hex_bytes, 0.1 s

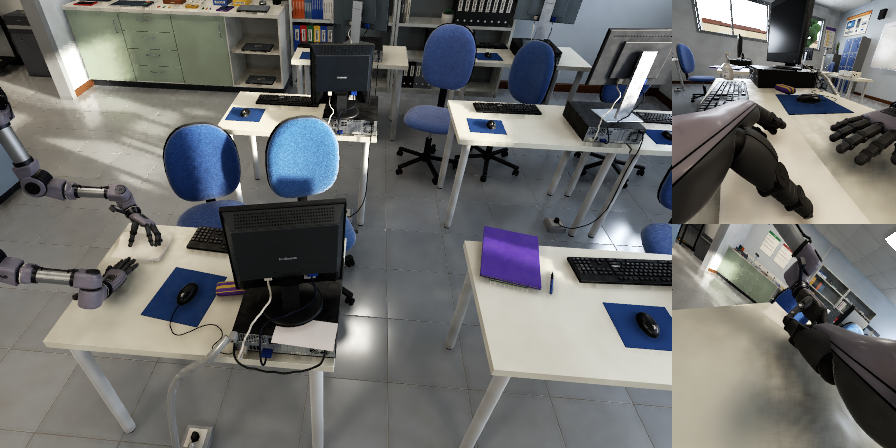R -834 1269 1129, 2 91 41, 5 -42 91, 28, tips 55 104 74, 30 140 101, 5 153 102, -20 145 97, -44 122 85. L -797 1209 1307, 4 71 -71, -96 21 16, 96, tips 16 12 123, 26 -104 125, 5 -106 125, -16 -106 122, -39 -99 105. Base. Camera 1979, 1 64 77, 100 -2 0

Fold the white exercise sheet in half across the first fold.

7E488684C81A7F97FDB4D800800800800800800800800800800800800800800800800800800800800800000800800800800800800800800800800800800800800800800800800
